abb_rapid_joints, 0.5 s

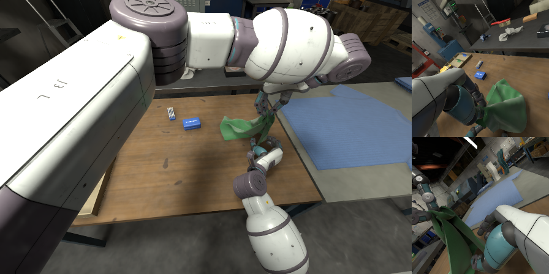R joints 11 12 -13 128 -56 -68 140, 601 -296 873, 95 -5 -30, -5 -100 0, 50, tips 21 22 153, 30 93 154, 5 93 154. L joints 122 -15 -100 75 80 -113 148, 634 -291 1018, 0 -1 -100, -48 -88 0, 0, tips 17 -49 152, 31 -65 154, 6 -70 155. Torso joints 460. Base. Head -6 50. Camera 203 -8 1413, 63 -6 -77, -10 -100 0
T_ROB_R: MoveAbsJ [10.9,11.6,-13.0,127.6,-56.3,-68.2,139.6], vmax, fine, tool0;
T_ROB_R: g_MoveTo 50.2;
T_ROB_R: Set_thumb [21.3,22.5,152.8];
T_ROB_R: Set_index [30.1,93.0,154.4];
T_ROB_R: Set_middle [5.5,93.0,154.2];
T_ROB_L: MoveAbsJ [121.7,-15.0,-99.7,75.4,80.4,-112.5,148.5], vmax, fine, tool0;
T_ROB_L: g_MoveTo 0.0;
T_ROB_L: Set_thumb [16.5,-48.9,152.0];
T_ROB_L: Set_index [30.9,-65.2,153.8];
T_ROB_L: Set_middle [5.6,-69.7,154.5];
Set_torso [459.7];
Set_base [0.0,0.0,0.0];
Set_head [-5.7,50.5];

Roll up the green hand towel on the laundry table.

T_ROB_R: MoveAbsJ [11.9,12.3,-13.7,126.9,-56.0,-69.6,140.0], vmax, fine, tool0;
T_ROB_R: g_MoveTo 50.0;
T_ROB_R: Set_thumb [21.5,22.4,152.8];
T_ROB_R: Set_index [30.1,93.1,154.4];
T_ROB_R: Set_middle [5.5,92.0,154.2];
T_ROB_L: MoveAbsJ [121.6,-15.0,-99.7,75.3,80.5,-112.5,148.5], vmax, fine, tool0;
T_ROB_L: Set_thumb [23.8,-73.6,141.7];
T_ROB_L: Set_index [29.0,-49.8,146.8];
T_ROB_L: Set_middle [6.3,-59.4,149.8];
Set_base [-0.1,0.0,0.0];
